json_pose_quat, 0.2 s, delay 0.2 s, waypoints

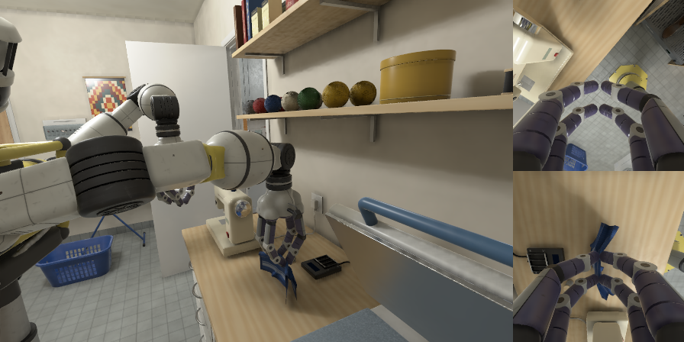R 874 2 129, 0 0 -100, -96 -30 0, 0, tips 29 -10 235, 29 14 235, -29 12 235, -29 -11 235. L 518 196 301, 0 0 -100, -57 -82 0, 4, tips 29 17 233, 29 -13 233, -29 -14 232, -29 14 233. Camera 713 -764 592, 12 97 -21, 99 -13 -6
{"right": {"position": [0.874, 0.002, 0.129], "rotation": [0.000, -0.805, 0.593, 0.000], "gripper": 0.000, "thumb": [0.029, -0.010, 0.235], "index": [0.029, 0.014, 0.235], "middle": [-0.029, 0.012, 0.235], "ring": [-0.029, -0.011, 0.235]}, "left": {"position": [0.518, 0.196, 0.301], "rotation": [0.002, 0.955, -0.297, 0.001], "gripper": 0.004, "thumb": [0.029, 0.017, 0.233], "index": [0.029, -0.013, 0.233], "middle": [-0.029, -0.014, 0.232], "ring": [-0.029, 0.014, 0.233]}}

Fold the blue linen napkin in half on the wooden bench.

{"right": {"position": [0.871, 0.001, 0.127], "rotation": [0.000, -0.808, 0.590, 0.000], "thumb": [0.029, 0.022, 0.218], "index": [0.029, -0.030, 0.211], "middle": [-0.029, -0.031, 0.210], "ring": [-0.029, 0.032, 0.210]}, "left": {"rotation": [-0.001, 0.953, -0.302, -0.001], "gripper": 0.000, "thumb": [0.029, -0.005, 0.223], "index": [0.029, 0.018, 0.218], "middle": [-0.029, 0.015, 0.218], "ring": [-0.029, -0.016, 0.217]}}
